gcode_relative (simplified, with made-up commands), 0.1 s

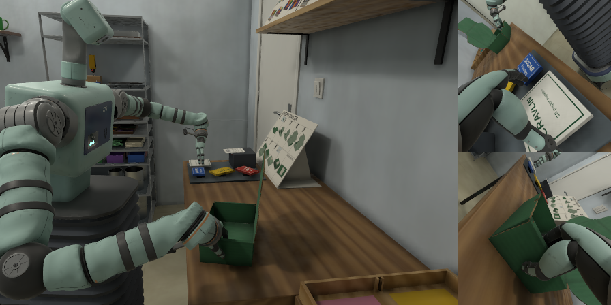R 477 -218 837, 33 21 -92, 10 96 26, 8, tips 12 29 104, 17 49 105, 4 50 105. L 347 531 839, 0 -3 -100, -18 98 -3, 81, tips 13 26 93, 17 -105 94, 4 -106 94. Camera 490 -896 1276, 0 96 -27, 100 1 2

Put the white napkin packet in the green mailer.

T1 G91 G1 X0.0 Y0.0 Z0.0 A0.0 B0.0 C0.0 S0.0
T2 G91 G1 X-0.8 Y0.2 Z-5.2
T2 M100 (thumb) 0.0 -3.2 2.6
T2 M100 (index) 0.0 1.9 1.4
T2 M100 (middle) 0.0 1.2 1.7
